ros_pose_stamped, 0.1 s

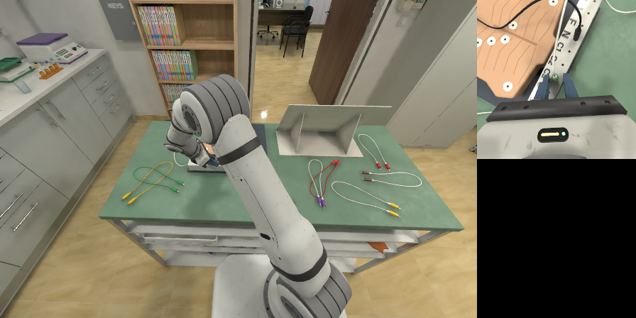R 548 254 69, 28 -50 -82, -88 -48 -1, 26. Base. Head 0 48. Camera 3 150 690, 67 0 -74, 0 -100 0
pose: {position: {x: 0.5485, y: 0.2542, z: 0.0688}, orientation: {x: 0.819, y: -0.489, z: 0.262, w: 0.148}}
gripper: {position: 0.0262}
base: {forward: 0.0000, left: 0.0000, turn_left: 0.000}
head: {pan: -0.001, tilt: 0.838}

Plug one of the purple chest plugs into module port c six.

pose: {position: {x: 0.5456, y: 0.2593, z: 0.0786}, orientation: {x: 0.819, y: -0.489, z: 0.262, w: 0.148}}
base: {forward: 0.0002, left: 0.0000, turn_left: 0.000}
